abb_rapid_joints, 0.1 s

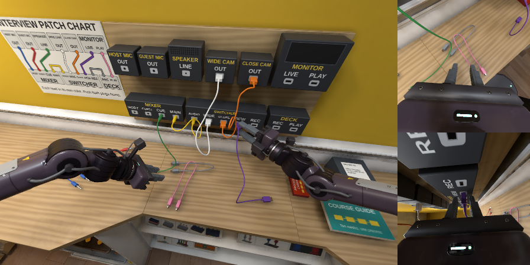R joints 69 71 -108 109 33 4 -18, 584 -177 235, 79 62 0, 1 0 -100, 28. L joints 70 67 -85 121 -43 -9 79, 474 126 131, 35 -51 -79, -82 -57 0, 30. Torso joints 741. Base. Head -2 44. Camera 137 -4 656, 72 -3 -70, -4 -100 0
T_ROB_R: MoveAbsJ [69.2,71.3,-107.7,109.4,33.1,4.3,-18.4], vmax, fine, tool0;
T_ROB_R: g_MoveTo 27.7;
T_ROB_L: MoveAbsJ [69.7,67.2,-85.0,120.6,-43.1,-8.9,79.1], vmax, fine, tool0;
T_ROB_L: g_MoveTo 29.6;
Set_torso [741.2];
Set_base [0.0,0.0,0.0];
Set_head [-2.4,44.0];

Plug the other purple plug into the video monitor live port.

T_ROB_R: MoveAbsJ [69.1,72.1,-107.8,110.1,33.2,4.5,-18.6], vmax, fine, tool0;
T_ROB_R: g_MoveTo 31.7;
T_ROB_L: MoveAbsJ [69.8,67.2,-85.0,120.6,-43.1,-9.0,79.1], vmax, fine, tool0;
